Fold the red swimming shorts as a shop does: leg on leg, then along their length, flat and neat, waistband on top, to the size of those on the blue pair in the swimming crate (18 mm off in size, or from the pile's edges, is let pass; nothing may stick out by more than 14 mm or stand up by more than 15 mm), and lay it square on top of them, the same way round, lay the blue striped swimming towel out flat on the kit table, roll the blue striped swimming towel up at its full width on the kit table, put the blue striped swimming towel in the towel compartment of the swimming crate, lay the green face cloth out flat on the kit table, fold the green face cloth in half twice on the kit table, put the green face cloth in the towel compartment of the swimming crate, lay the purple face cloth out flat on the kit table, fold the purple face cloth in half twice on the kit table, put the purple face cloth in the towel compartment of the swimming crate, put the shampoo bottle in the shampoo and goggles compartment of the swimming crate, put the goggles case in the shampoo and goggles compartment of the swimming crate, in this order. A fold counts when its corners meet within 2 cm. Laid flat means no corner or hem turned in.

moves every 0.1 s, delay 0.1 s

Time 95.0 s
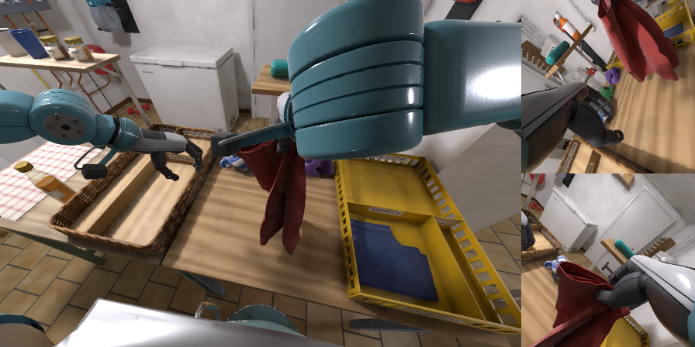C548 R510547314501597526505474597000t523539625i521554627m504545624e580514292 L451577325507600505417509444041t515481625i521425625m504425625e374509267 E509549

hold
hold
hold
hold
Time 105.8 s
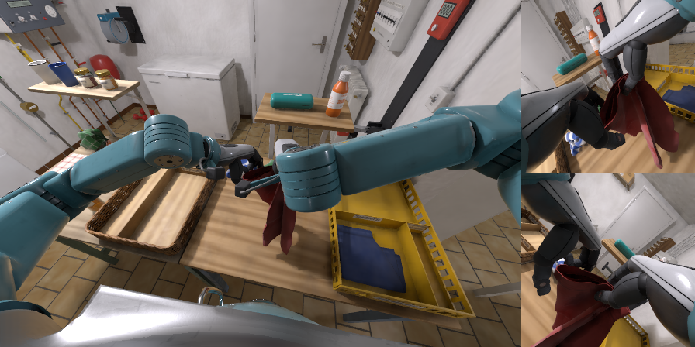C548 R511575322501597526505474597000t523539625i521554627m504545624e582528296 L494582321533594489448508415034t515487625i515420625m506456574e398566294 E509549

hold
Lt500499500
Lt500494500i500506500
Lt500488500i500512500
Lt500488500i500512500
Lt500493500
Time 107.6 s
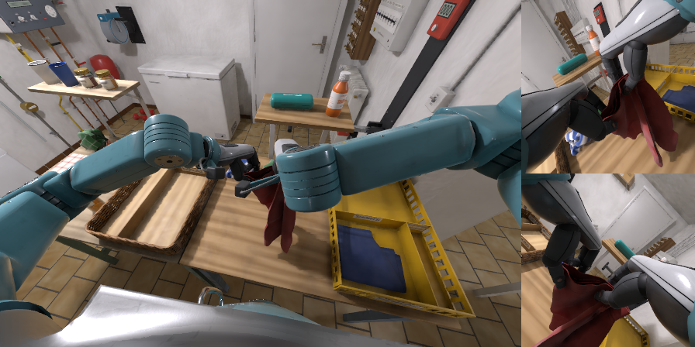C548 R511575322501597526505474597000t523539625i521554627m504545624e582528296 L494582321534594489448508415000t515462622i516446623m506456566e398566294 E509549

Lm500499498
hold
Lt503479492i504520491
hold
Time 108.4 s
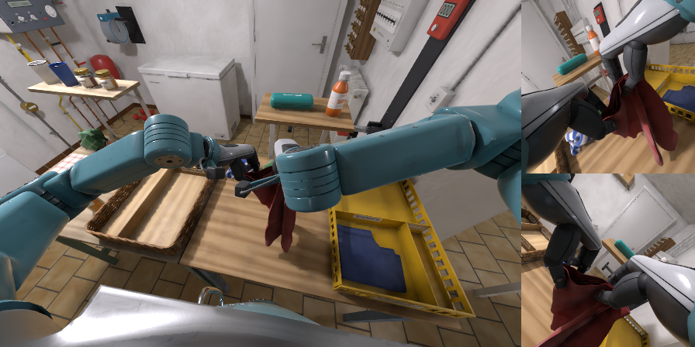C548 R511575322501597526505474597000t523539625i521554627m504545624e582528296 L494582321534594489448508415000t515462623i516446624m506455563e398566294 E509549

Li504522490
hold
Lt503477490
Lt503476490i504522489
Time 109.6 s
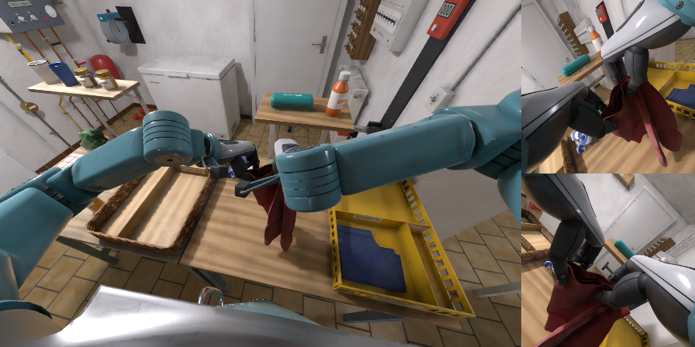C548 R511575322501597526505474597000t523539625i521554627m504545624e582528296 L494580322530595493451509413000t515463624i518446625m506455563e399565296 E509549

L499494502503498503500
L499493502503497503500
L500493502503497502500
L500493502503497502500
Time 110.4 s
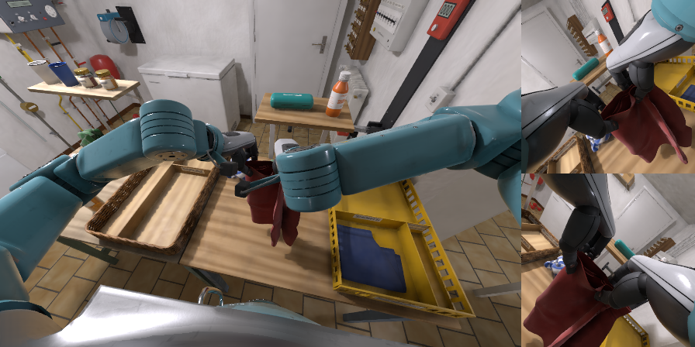C548 R511575322501597526505474597000t523539625i521554627m504545624e582528296 L493574324522597504457513411000t515462624i518446625m506455563e404561302 E509549

hold
hold
hold
hold
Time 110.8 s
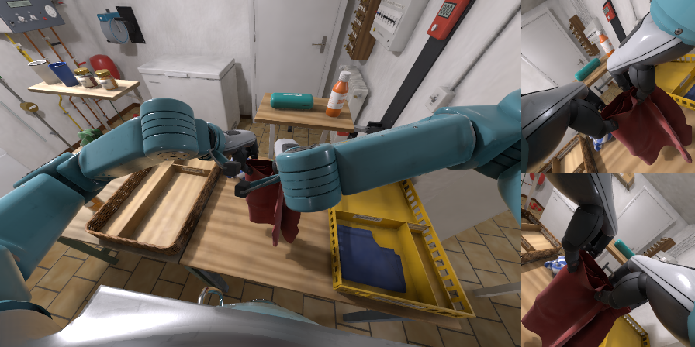C548 R511575322501597526505474597000t523539625i521554627m504545624e582528296 L493574325521598505458514410000t515462624i518446625m506455563e405561302 E509549

hold
hold
hold
hold
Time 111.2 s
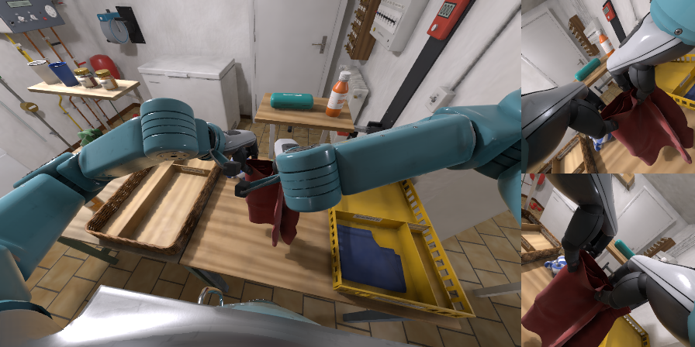C548 R511575322501597526505474597000t523539625i521554627m504545624e582528296 L493574325522598505458514411000t515462624i518446625m506455563e405561302 E509549

hold
hold
hold
hold
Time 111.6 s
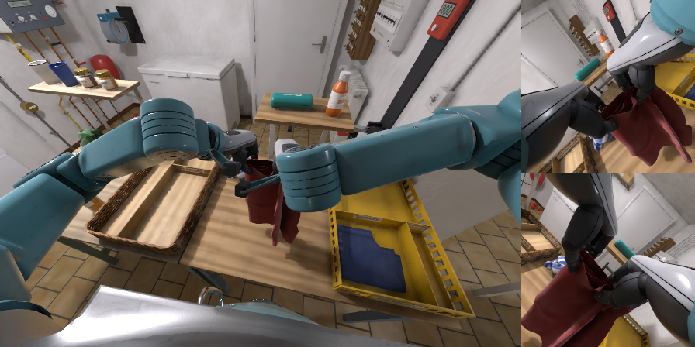C548 R511575322501597526505474597000t523539625i521554627m504545624e582528296 L493574325522598505458514411000t515462624i518446625m506455563e405561302 E509549

hold
hold
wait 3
R501503500499498504500 L500499500501502503500
R501506500497497509500 L500498500503503505500
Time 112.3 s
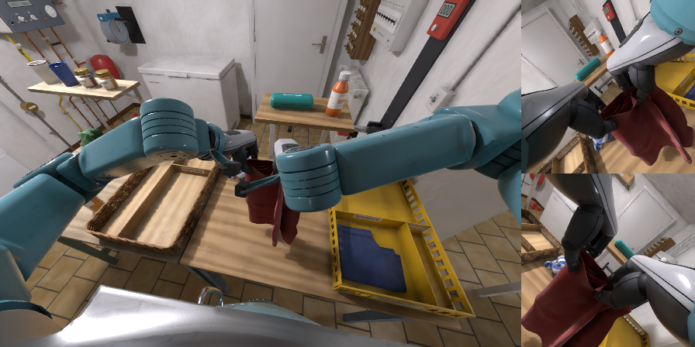C548 R511575322500597525505475597000t523539625i521554627m504545624e583529295 L493574325521598505457514411000t515462624i518446625m506455563e405561302 E509549

R501508501496496512500 L501498500504503506500t503475490
R501507501496496512500 L501498499504503506500
R501506501496496512500 L501498499503504506500
R501505501496496512500 L501498499503504506500t503475489i504524488
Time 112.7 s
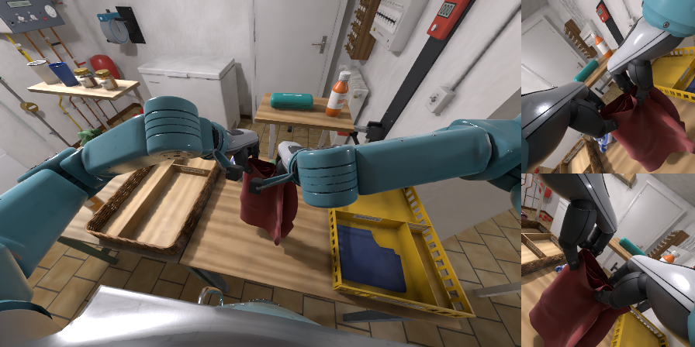C548 R511578322485597520503480598000t523538625i521554627m504545624e590533293 L493573325514599509453514413000t515462624i518446625m506455563e407559304 E509549

R502504501496495512500 L501498499503504506500
R502503500496496511500i498480492 L501499499503503506500
R501501500498498507500t494516494i498485494m500501499 L500499500502502504500
R501501500499499503500t493505498i500496498m500508501
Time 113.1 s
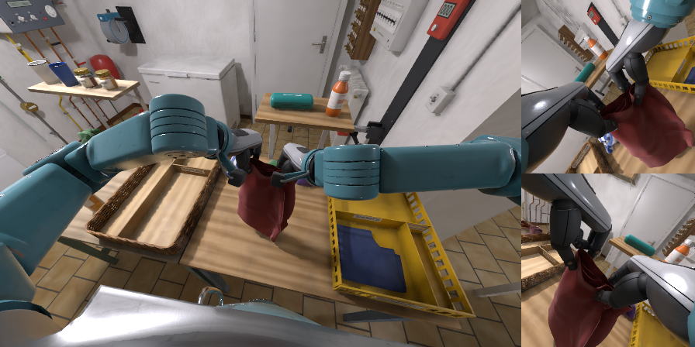C548 R510579323468594513500486599000t523538625i521554627m504544624e599538287 L493573324506599513447514417000t515462624i516446625m506455563e410557306 E509549

R500501500t493498499i501504499m500513501
Rt493498499i501506499m500513501
Rt495499499i501507498m500509501
Ri501506498m500504500
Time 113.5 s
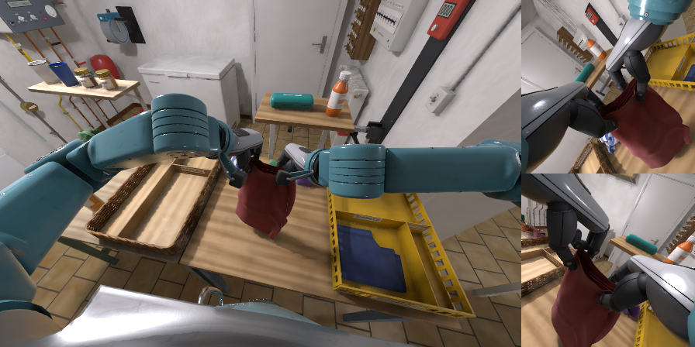C548 R511579322466593512500487599006t516535624i521556626m504556625e601539286 L493573325504599513446514417000t515462624i516446625m506455563e410557306 E509549

Rt499500500i500501500m500500501
Rt501502500i500501501m500499500
Rt502508498i499496499m500498499
Rt502515495i499492497m500495497
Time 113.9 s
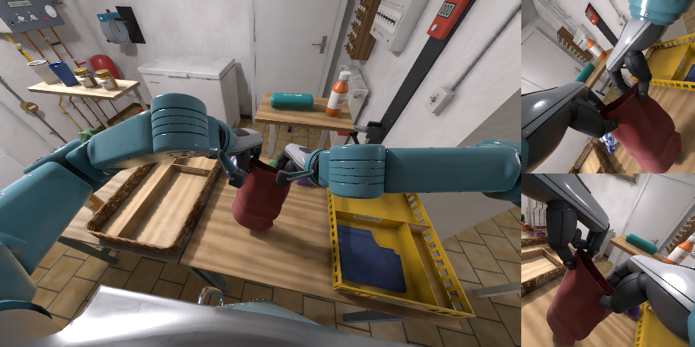C548 R511579322466593512500487599010t514535624i521561625m504560626e601539286 L493573325504599513446514417000t515462624i516446625m506455563e410557306 E509549

R501500500500497500500t502514495i499492497
R502501500500495500500t502510497m500497499
R503501501500494500500
R504502500500494500500t501509497i500495499
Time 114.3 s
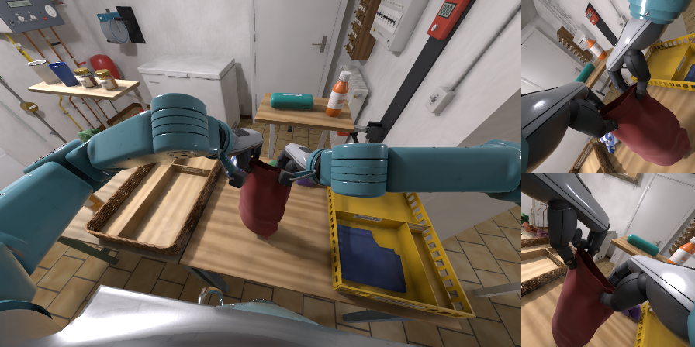C548 R511579322465593511496487599002t515541623i521558624m504558624e602539286 L493573325504599513446514417000t515462624i516446625m506455563e410557306 E509549

R507503500500494500500t501507497
R509504500500494500500t501505498i500496499e513497490
R510504500500495500500t500503499i500497499m500499500
R510504500500495500500t499502499i500497499
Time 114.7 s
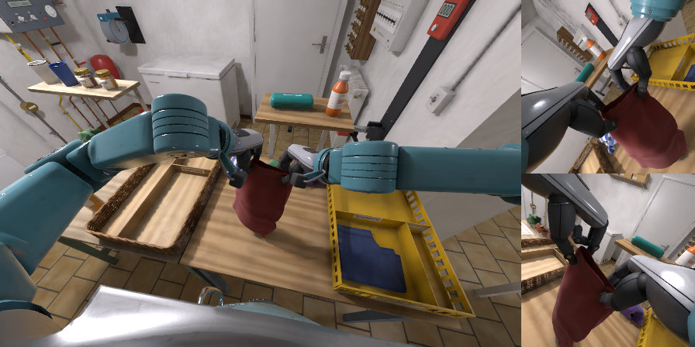C548 R513581322464593508486486598003t517541623i521559625m504557624e608538281 L493573324505599513446514417000t515462624i516445625m506455563e410557306 E509549

R508504500i500497499
Rt498501500i500498500
hold
Rt499502500i499497499
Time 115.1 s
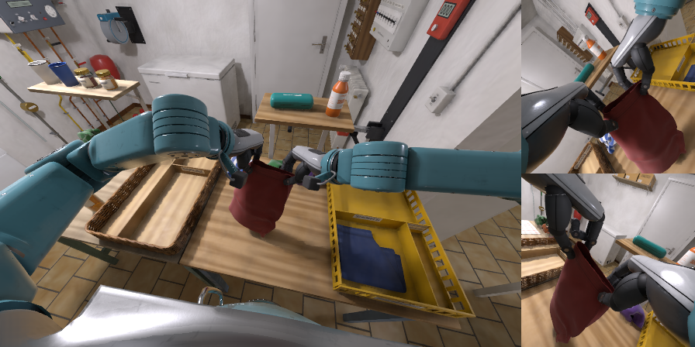C548 R516582322464593506482486597004t517540623i521560625m504558625e610539280 L493573324504599513446514417000t515462624i516446625m506455563e410557306 E509549

hold
R501500500t498501500i500498499
Rt498500500i500499500
Rm500500501
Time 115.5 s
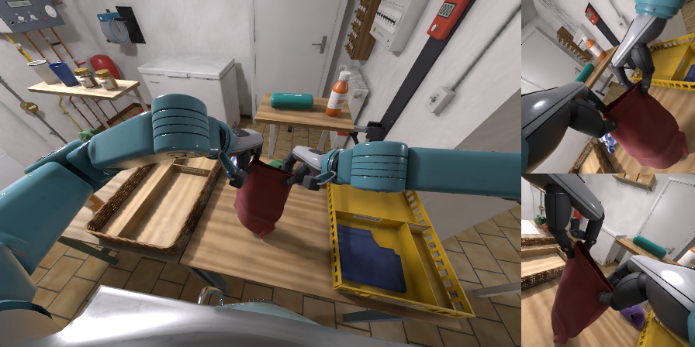C548 R516582322464593506482487598004t517540624i521560625m504558625e610539280 L493573325504599513446514417000t515462624i516446625m506455563e410557306 E509549

Rt498500500
hold
L500499500
Rm500499499
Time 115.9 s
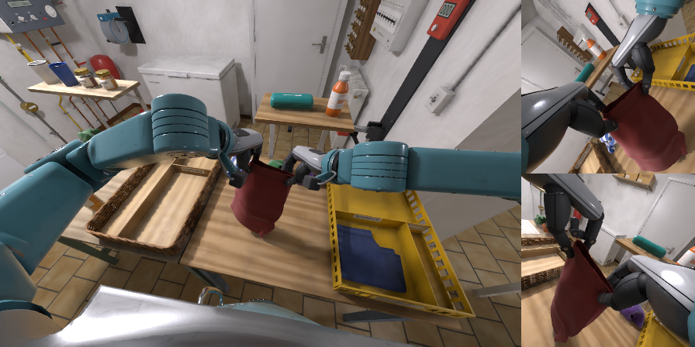C548 R516582322464593506483487598006t516539624i521560625m504558626e610539280 L493573325504599513446514417000t515462624i516446625m506455563e410557306 E509549

Rt499500500
hold
hold
hold
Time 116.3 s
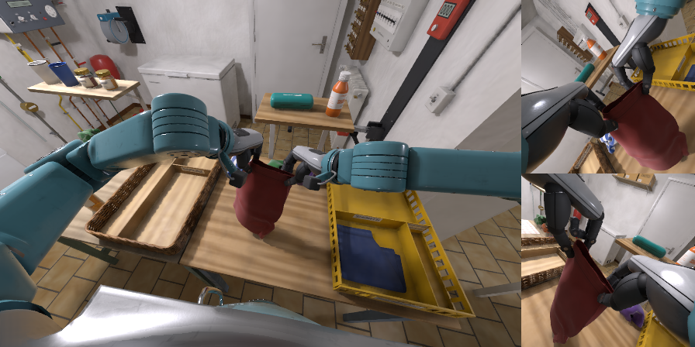C548 R516582322464593506483487598006t516538624i521560625m504558625e610539280 L493573325504599513446514417000t515462624i516446625m506455563e410557306 E509549

hold
hold
hold
hold
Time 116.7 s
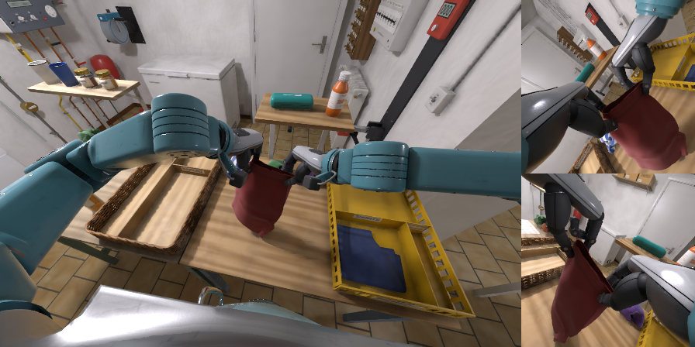C548 R516582322464593506483487598006t516538624i521560625m504558625e610539280 L493573325504599513446514417000t515462624i516446625m506455563e410557306 E509549

hold
hold
hold
hold
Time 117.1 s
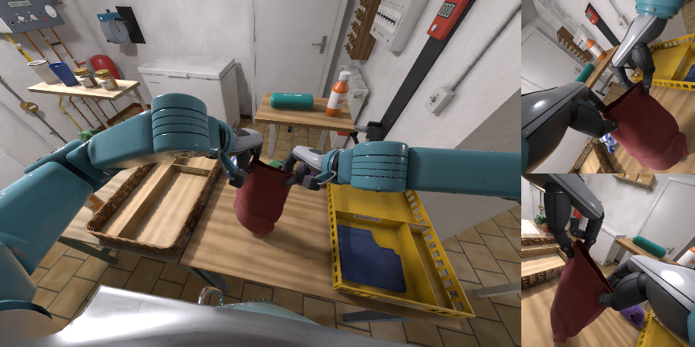C548 R516582322464593506483487598006t516538624i521560625m504558625e610539280 L493573325504599513446514417000t515462624i516446625m506455563e410557306 E509549

hold
Rt499502500
Rt500507497i500495498m500497499
Rt501514495i500491497m500495498
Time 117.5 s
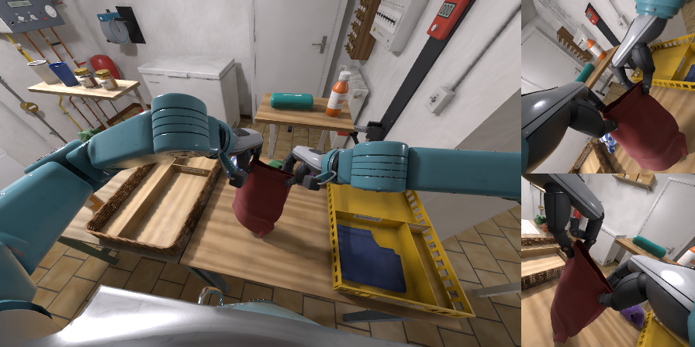C548 R516582322464593506483487598006t516538624i521560625m504558625e610539280 L493573325504599513446514417000t515462624i516446625m506455563e410557306 E509549

Rt501518493i499488496m501494498
Rt501517493i499488496m501494498
hold
hold
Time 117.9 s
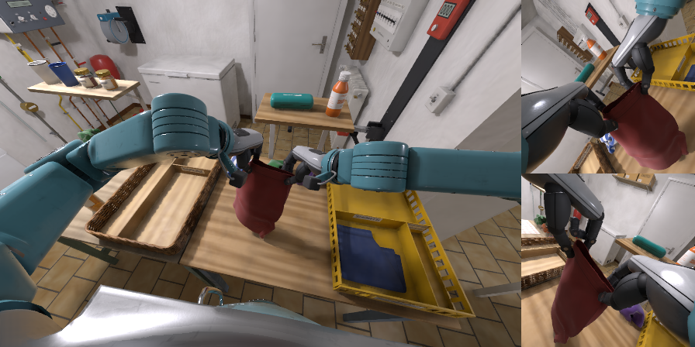C548 R516582322464593506483487598002t516541624i521558625m504556625e610539280 L493573325504599513446514417000t515462624i516446625m506455563e410557306 E509549

Rt501516494i500489496
Rt501515494i500490496
R500499500500501498500t501514495m500495498 L500499500500499499500
R500498499501502496500i499491497 L500499500500497498500
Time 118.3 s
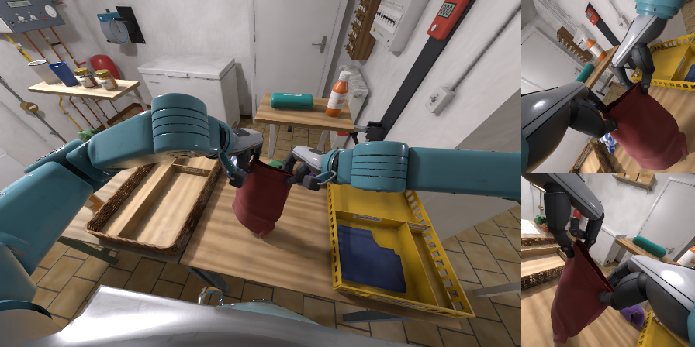C548 R516582322464593506483487598002t516541624i522558625m505556625e610539280 L493573325504599513446514417000t515462624i516446625m506455563e410557306 E509549

R499497499501503496500t500513495m500496498 L499498500499496497500
R499496499501504496500 L499498500499496496500
R499493499501504496500t500512496i499492497 L499497500499497497500
R500492499502504495500t500511496 L499496500500497497500
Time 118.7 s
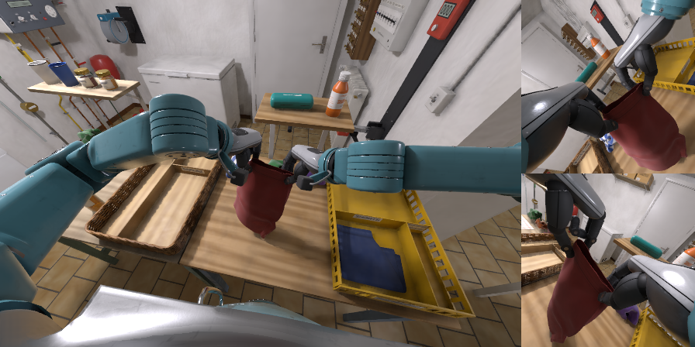C548 R516580322469595509486486598002t516540624i522558625m504556625e607537282 L493572325508599513450515414000t515462624i516446625m506455563e410558306 E509549

R500490498502503495500 L500495500500497497500
R500489498501503496500 L500495500499497497500
R499487499501503496500t500510496 L500494500499497497500
R499486499501504495500i499493498 L500493501499496497500
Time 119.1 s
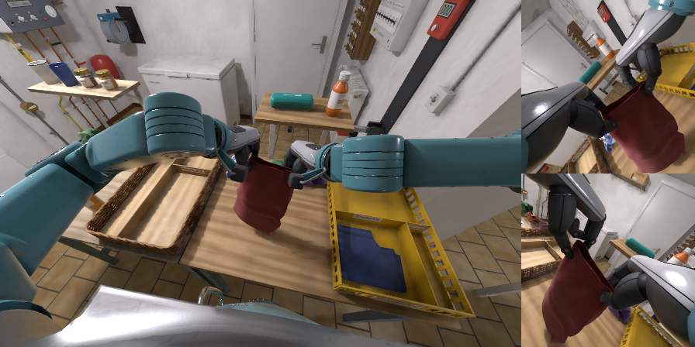C548 R516576322477596513491485598002t516540624i521558625m504556625e603532285 L493570325512599512455516412000t514462624i516446625m506455563e410558306 E509549

R500485498501504495500 L500493501499496497500
R500484498501503496500t501512496i500492497 L499493501499496497500
R500482497501503496500i500492497e491482504 L500493500499497497500
R500482498501503496500e490481504 L500493500499497497500e499495502
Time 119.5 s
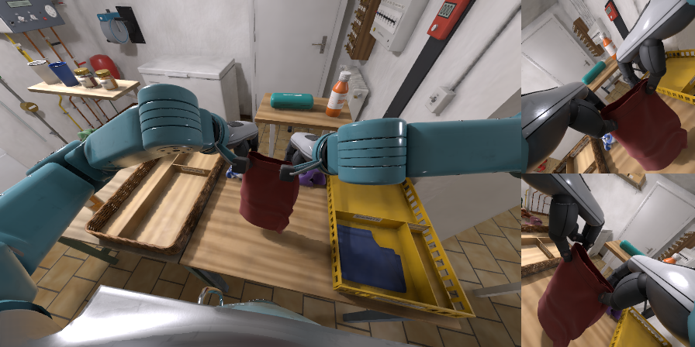C548 R516570321483597515494484598002t516540624i521558625m504556625e600528287 L493568325515598512461517410000t514462624i516446625m506455563e410557306 E509549

R499488499501502497500 L499495500
Rt501511496i499493497
hold
R501500500i499493498
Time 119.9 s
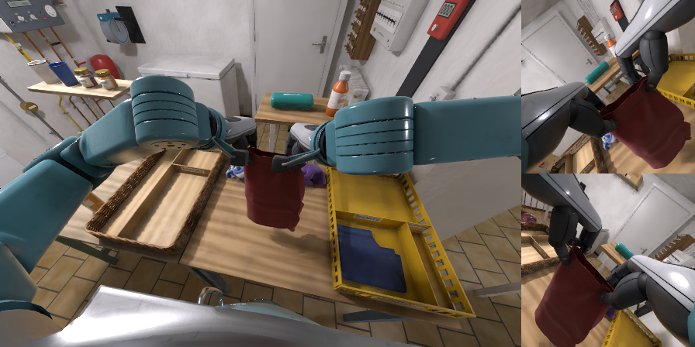C548 R516565320487598517497483598002t516540624i521558625m504556625e597523288 L493565325518598511464517408000t514462624i516446625m506455563e410555307 E509549

hold
hold
hold
hold
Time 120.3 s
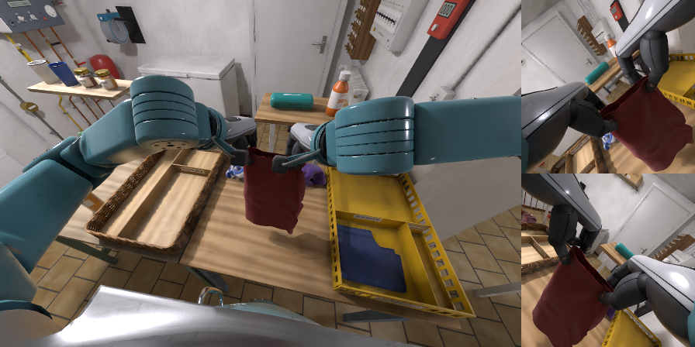C548 R516565320487598517496483598002t516540624i521558625m504556625e597523288 L493565325518598511464517408000t514462624i516446625m506455563e410555307 E509549

Rt500510497
Ri500494498m500497499
Rt500509497
hold
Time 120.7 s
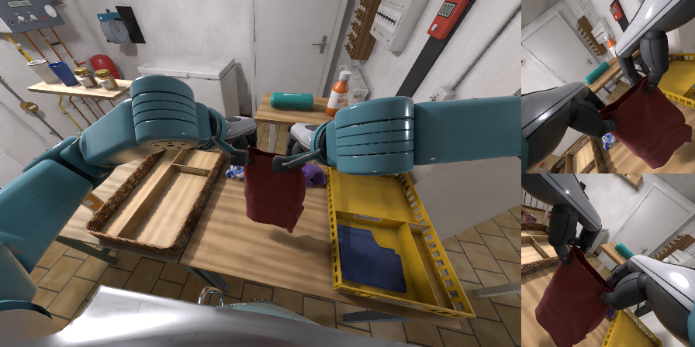C548 R516565320487598517496483598002t516540624i521558625m504556625e597523288 L493565325518598511464517408000t514462624i516446625m506455563e410555307 E509549

Rt500507497i500495498
Rt500506498m500497499
Ri500496498
Rt500507498
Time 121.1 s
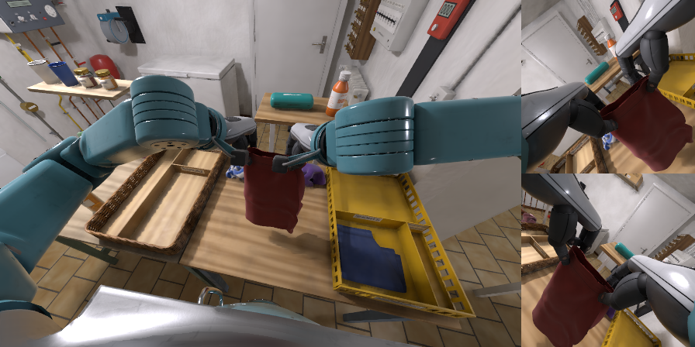C548 R516565320487598517497483598002t516540624i521558625m504556625e597523288 L493565325518598511464517408000t514462624i516446625m506455563e410555307 E509549

Rt500509497i500494498
Rt500510497m500497499
hold
hold
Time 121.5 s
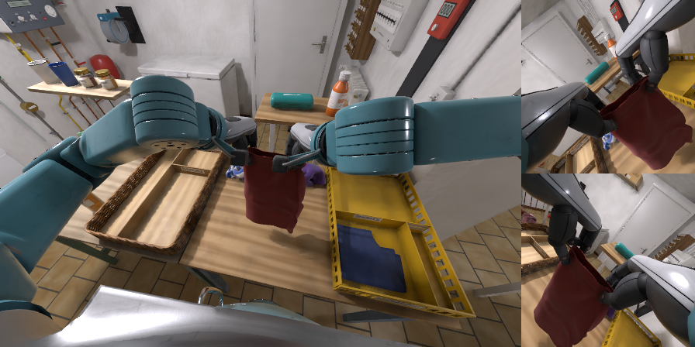C548 R516565320487598517497483598002t516540624i521558625m504556625e597523288 L493565325518598511464517408000t514462624i516446625m506455563e410555307 E509549

Rt500508497
Ri499494498
Rt500506498i499495499
Rt500506498i499496499m500498499
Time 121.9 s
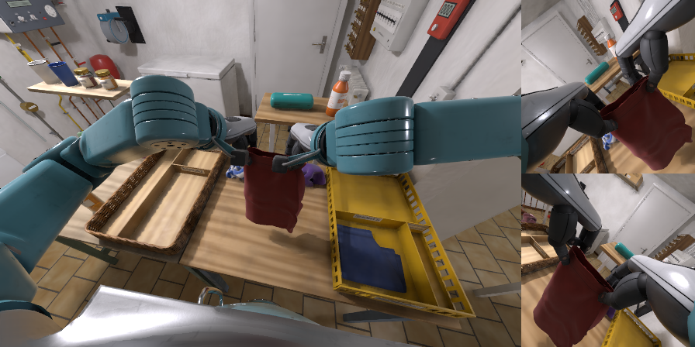C548 R516565320487598517497483598002t516540624i521558625m504556625e597523288 L493565325518598511464517408000t514462624i516446625m506455563e410555307 E509549

hold
Rt500505498
Rt500505499i500497499
Rt500505499
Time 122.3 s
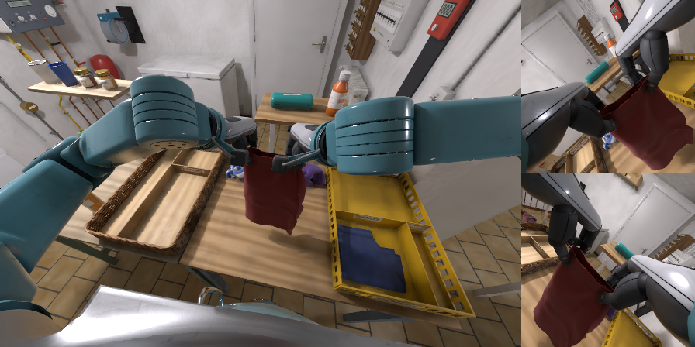C548 R516565320487598517497483598003t515539624i521558625m504556625e597523288 L493565325518598511464517408000t514462624i516446625m506455563e410555307 E509549

hold
hold
Rt500504499i500497499
Rt500503499i500498499
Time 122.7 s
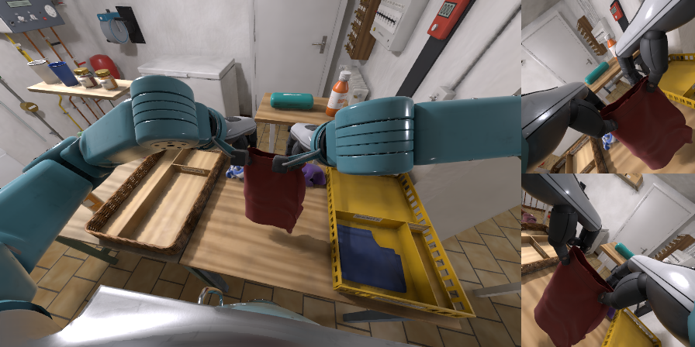C548 R516565320487598517497483598003t515539625i521558626m504556625e597523288 L493565325518598511464517408000t514462624i516446625m506455563e410555307 E509549

hold
Rt500502499
Ri500498500m500499500
Rt500503499
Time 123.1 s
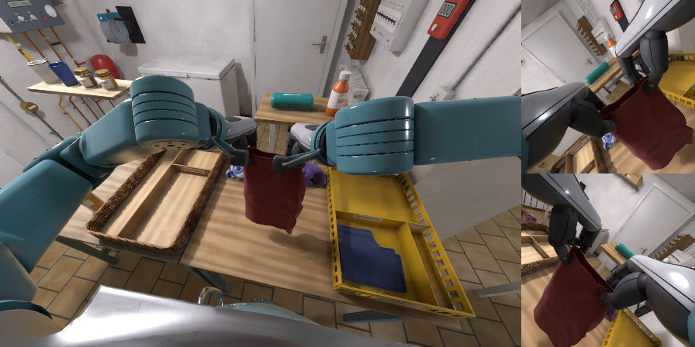C548 R516565320487598517497483598003t516539625i521558625m504556625e597523288 L493565325518598511464517408000t514462624i516446625m506455563e410555307 E509549

Rt500506498i500496499m501498499
Rt500505499
Ri500497499
Rt500504499
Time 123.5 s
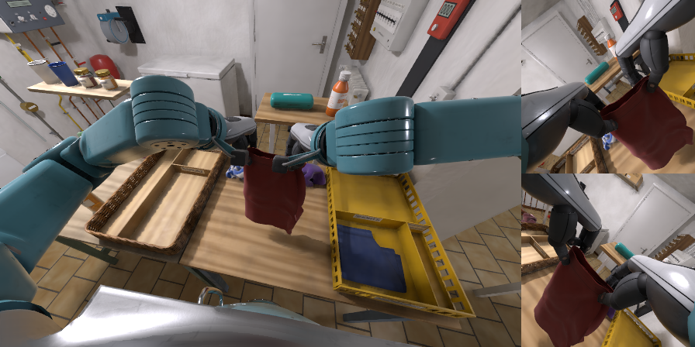C548 R516565320487598517497483598003t516539625i521557626m504556625e597523288 L493565325518598511464517408000t514462624i516446625m506455563e410555307 E509549

Ri500498499m500499500
Rt500503499
hold
hold
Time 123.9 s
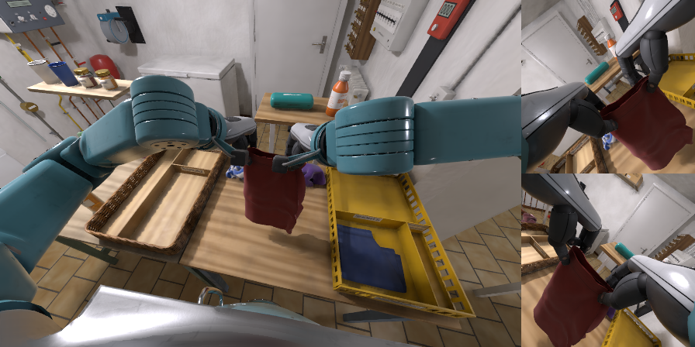C548 R516565320487598517497483598003t516539625i521558625m504556626e597523288 L493565325518598511464517408000t514462624i516446625m506455563e410555307 E509549

Ri500499499
Ri500499500
Rt499502499
Rt499503499i499497499
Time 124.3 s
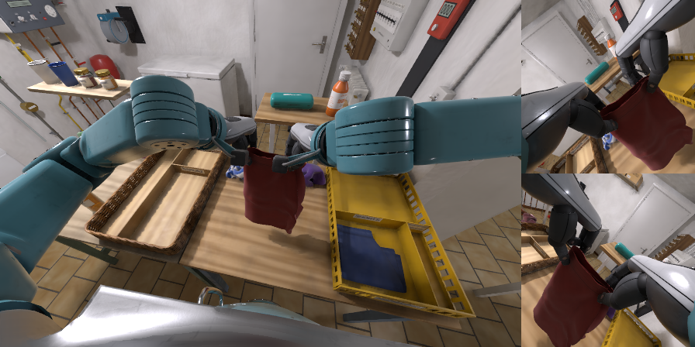C548 R516565320487598517497483598004t516539625i522559626m504556626e597523288 L493565325518598511464517408000t514462624i516446625m506455563e410555307 E509549

Ri499497499
Rt500504499
Rt500506498i500497499m500498499
hold
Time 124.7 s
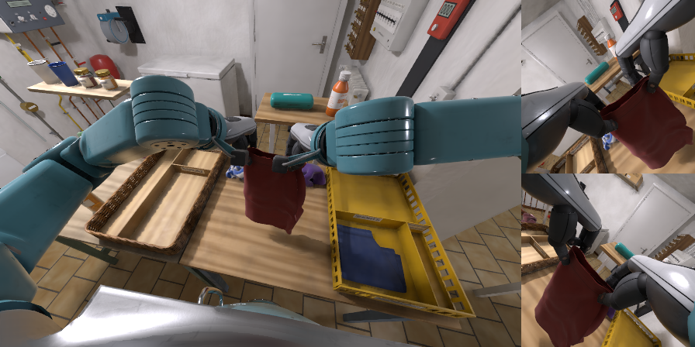C548 R516565320487598517497483598004t516538625i521558625m504556626e597523288 L493565325518598511464517408000t514462624i516446625m506455563e410555307 E509549

hold
hold
Rt500507498i500496499
Rm500498499
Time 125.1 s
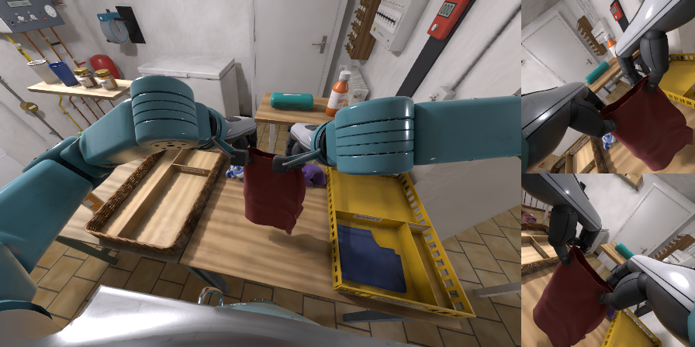C548 R516565320487598517497483598003t516539624i521558625m504556625e597523288 L493565325518598511464517408000t514462624i516446625m506455563e410555307 E509549

R500499501 L501499501
R501496505 L501496505
R502493509t500506498 L502493509
R503491511i500497499 L502492511
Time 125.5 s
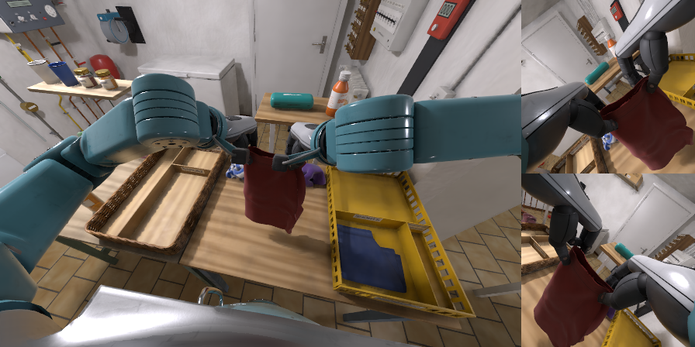C548 R516565321487598517497483598003t516539624i521557625m504556625e597523288 L493565326517598511464517408000t514462624i516446625m506455563e410555307 E509549

R502491511t500505498 L503492511
R502492511t500505499 L503492511
R502492511 L502492511
R502492511t500506498 L502492511
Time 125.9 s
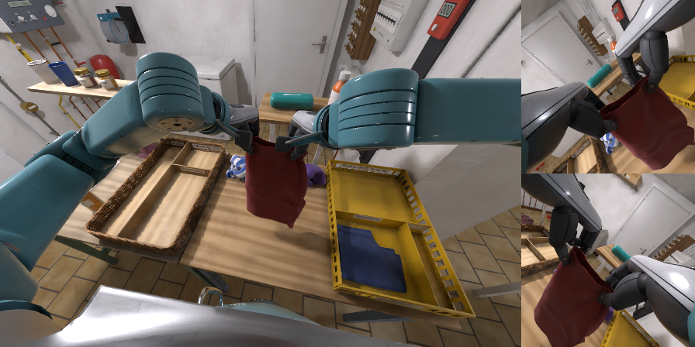C548 R517561326487598517497483598003t516539624i522557625m504556625e598521287 L494561330517598511463517408000t514462624i516446625m506455563e412553308 E509549

R502492509 L502493510
R502495505t500504499i499498500 L501496506
R501498502m500499500
Rt500505499i500497499
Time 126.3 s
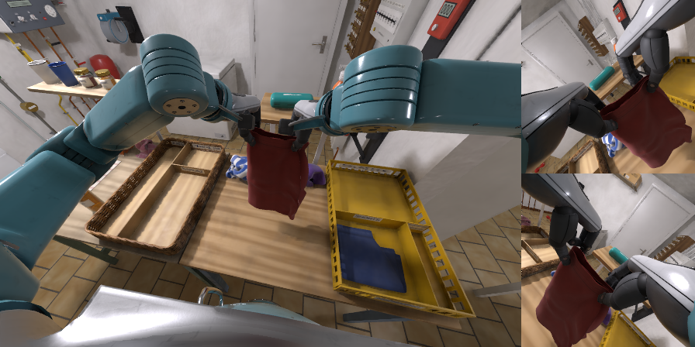C548 R518558330487598517497483598003t516539625i521558626m504556625e598521287 L495559334517598511463517408000t514462624i516446625m506455563e413551309 E509549

hold
Rt500504499i500498499m500498499
hold
Rt500503499 B499497499
